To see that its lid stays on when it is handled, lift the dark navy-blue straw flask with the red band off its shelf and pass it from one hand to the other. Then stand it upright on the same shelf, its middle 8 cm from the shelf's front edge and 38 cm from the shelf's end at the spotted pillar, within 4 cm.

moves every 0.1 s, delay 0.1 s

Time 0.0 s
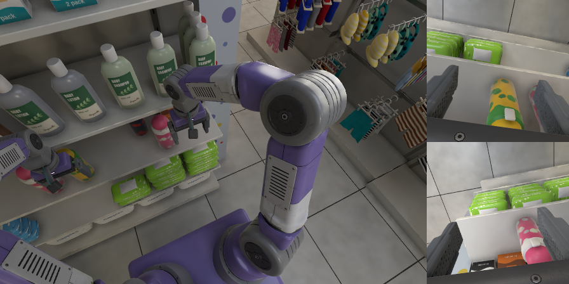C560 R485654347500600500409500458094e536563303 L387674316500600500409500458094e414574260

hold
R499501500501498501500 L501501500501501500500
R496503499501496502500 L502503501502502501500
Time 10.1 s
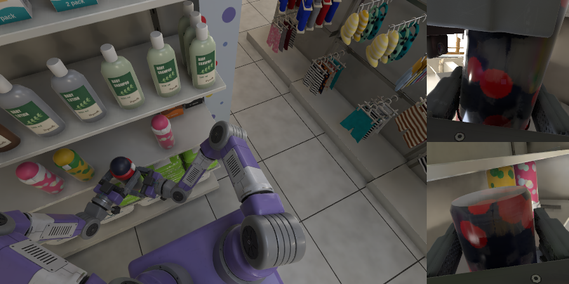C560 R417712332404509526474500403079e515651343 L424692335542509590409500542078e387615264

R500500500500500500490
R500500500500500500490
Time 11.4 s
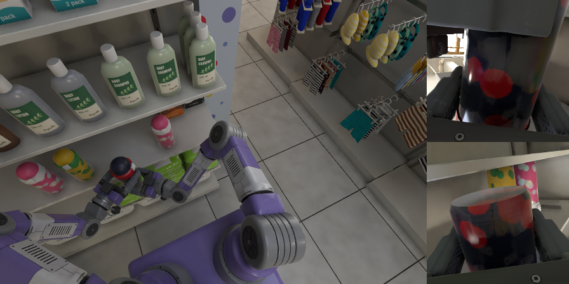C560 R417712332404509526474500403077e515651343 L424692335542509590409500542085e387615264

hold
R501499502500501500500 L500500499
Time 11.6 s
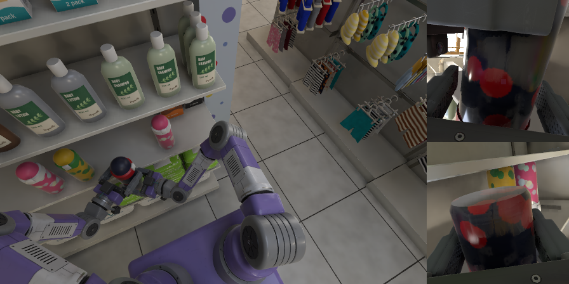C560 R417712332404509526474500403077e515651343 L424692335542509590409500542094e387615264

R502498507500503500500 L499500498
R504498515500506500500 L498500496
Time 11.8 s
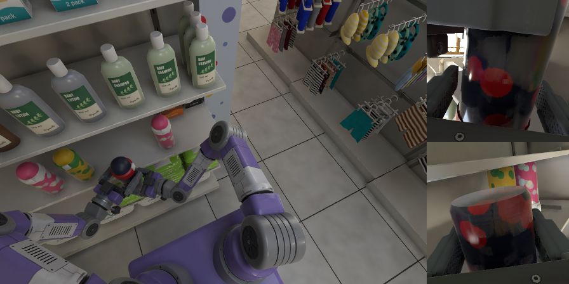C560 R417712332404509527473500404077e516651343 L424692335542509590409500542094e387615264

R507499522500511500500 L496500492
R508499528500515501500 L494498488
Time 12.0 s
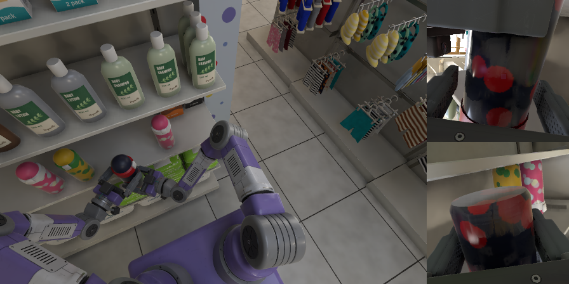C560 R418711336406509533467500406077e517651343 L423692334542509590409500542094e387615263

R507499530500517501500 L493497484
R504499531500518500500 L492497482
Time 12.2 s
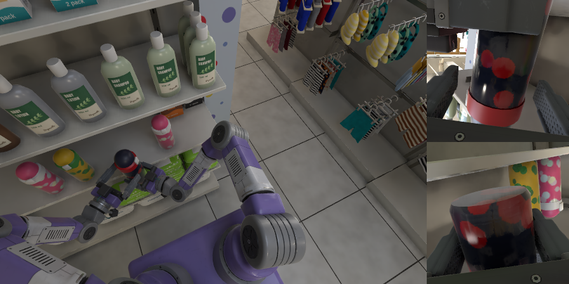C560 R420711343411508544456500410077e517653343 L422692331542509590409500542094e386614261

R500499531500518500500 L492497483
R497500531500518500500 L493498485
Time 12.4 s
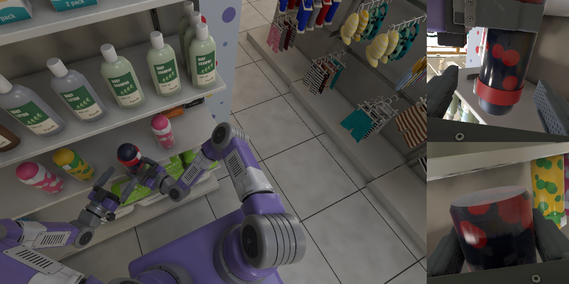C560 R420711350418509556444500417077e516654342 L420691327542509590409500542094e385613258

R496501531500517500500 L495499489
R495501530500517500500 L497500494
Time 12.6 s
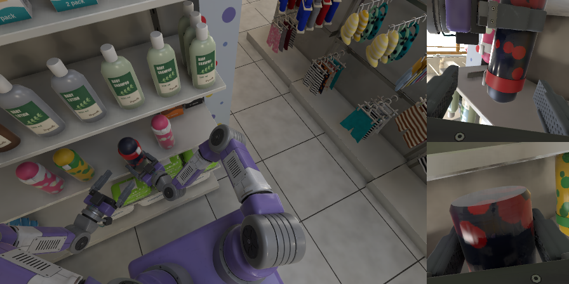C560 R420711355424509564436500423077e514655341 L419691325542509590409500542094e385612258

R494502531500518500500
R493502529500516500500 L500500500
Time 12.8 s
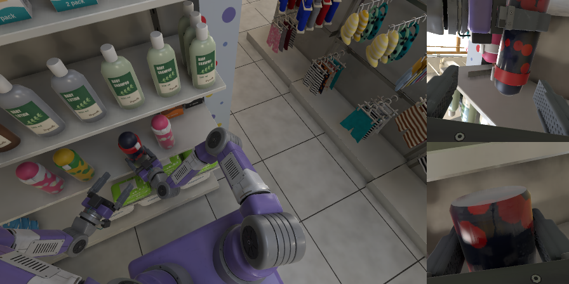C560 R419712362433509573426500432077e511658340 L418691323542509590409500542094e385612257

R494501525501514499500
R495503520501510500500
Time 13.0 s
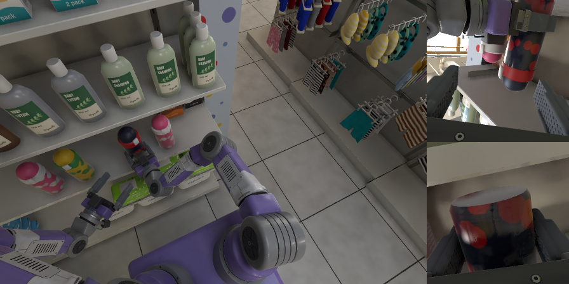C560 R417712370445509583417500445077e505661336 L418691323542509590409500542094e385612257

R495509515500505500500
R495511510
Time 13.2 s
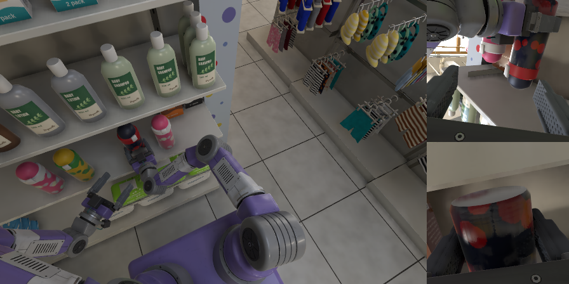C560 R416714374451508587413500450077e503663334 L418691323542509590409500542094e385612257

R497509504
R499506501
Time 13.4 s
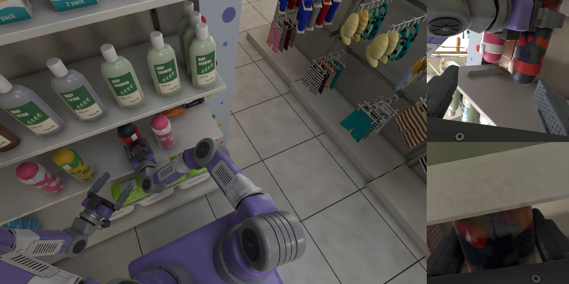C560 R415716376451508587413500451077e502664333 L418691323542509590409500542094e385612257

hold
hold
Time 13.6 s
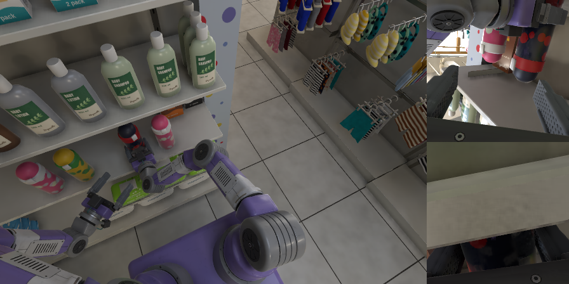C560 R415717376451508587413500451077e501665333 L418691323542509590409500542094e385612257

hold
R500501500500500500518
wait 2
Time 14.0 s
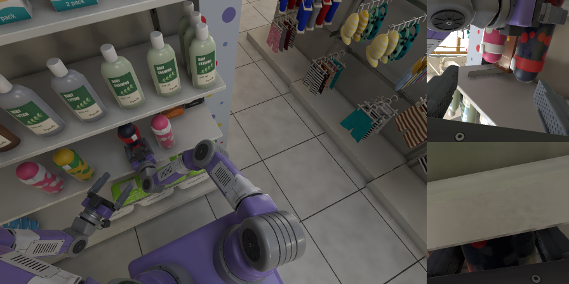C559 R415717376451508587413501451077e501665333 L418691323542509590409500542094e385612257

hold
R500500500
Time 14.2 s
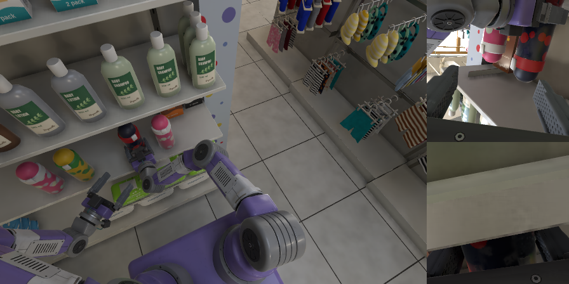C560 R415717376451509587413501451086e501665333 L418691323542509590409500542094e385612257

hold
R502499496
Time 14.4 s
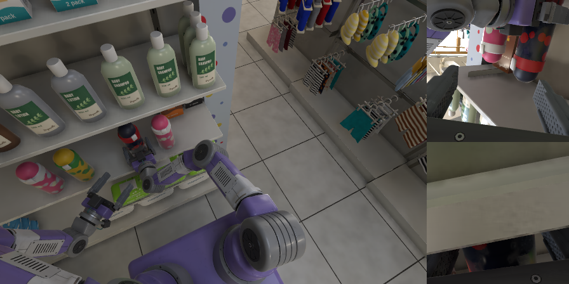C560 R415717376451509587413501451094e501665333 L418691323542509590409500542094e385612257

R506499490e508501503
R512499479e510503504
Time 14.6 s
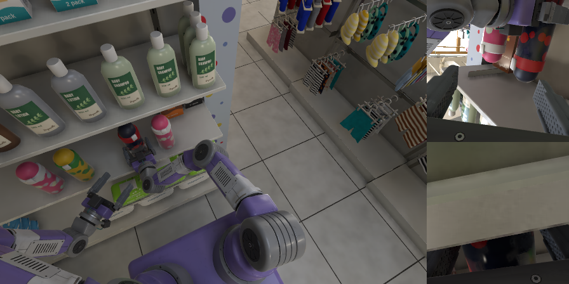C560 R416717375451509587413501451094e503665333 L418691323542509590409500542094e385612257

R518498465e511502504
R523497457
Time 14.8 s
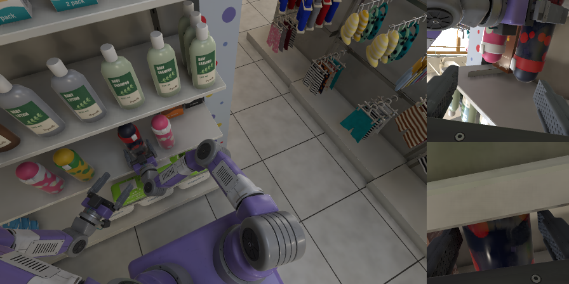C560 R418717371451509587413500451094e504665334 L418690323542509590409500542094e385612257

R525495455
R523496460
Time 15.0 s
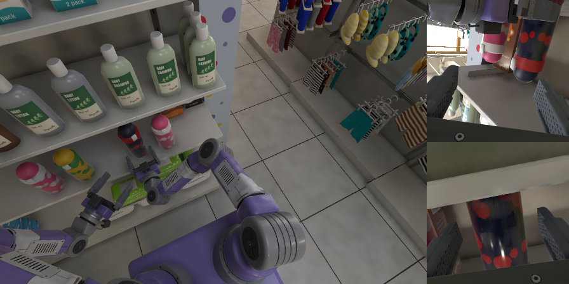C560 R424716359451509587413500450094e507666335 L418691323542509590409500542094e385612257

R518497471
R511499483
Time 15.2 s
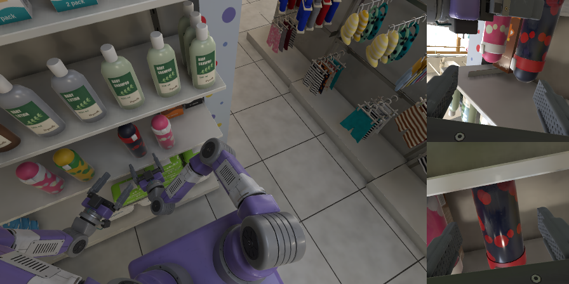C560 R428715352451509586413501450094e508666335 L418691323542509590409500542094e385612257

hold
hold
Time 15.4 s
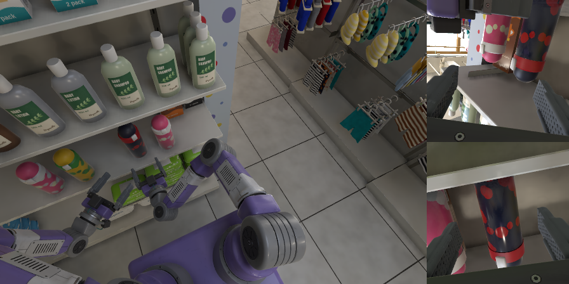C560 R431715348451509587413501450094e508667335 L418691323542509590409500542094e385612257

R500500500
hold
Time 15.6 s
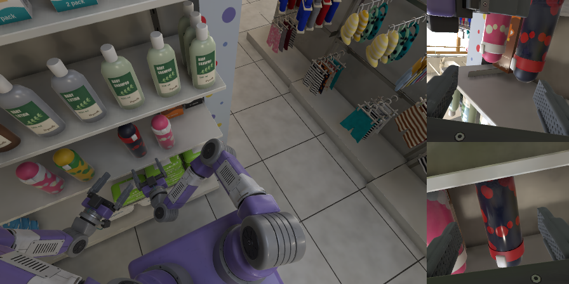C560 R431715348451509587413501451094e508667335 L418691323542509590409500542094e385612257

hold
hold
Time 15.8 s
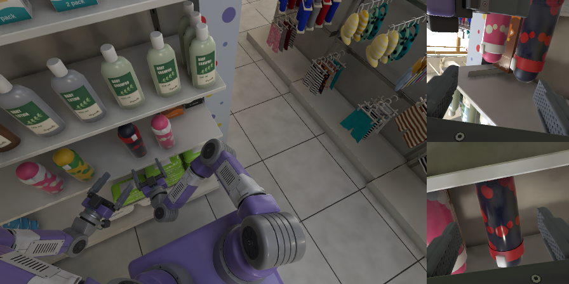C560 R431715348451509587413501451094e508667335 L418691323542509590409500542094e385612257

hold
hold
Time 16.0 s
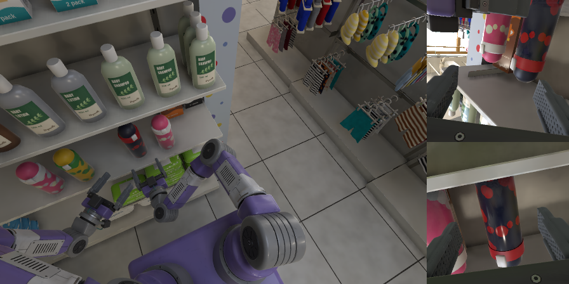C560 R431715348451509587413501451094e508667335 L418691323542509590409500542094e385612257

hold
hold
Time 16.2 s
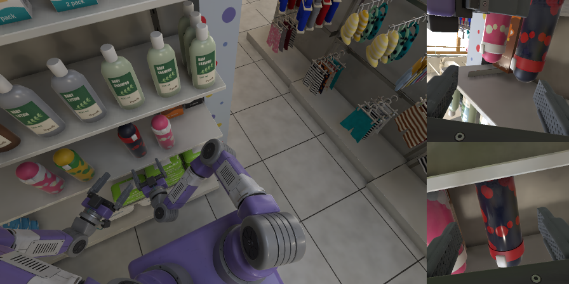C560 R431715348451509587413501451094e508667335 L418691323542509590409500542094e385612257

done
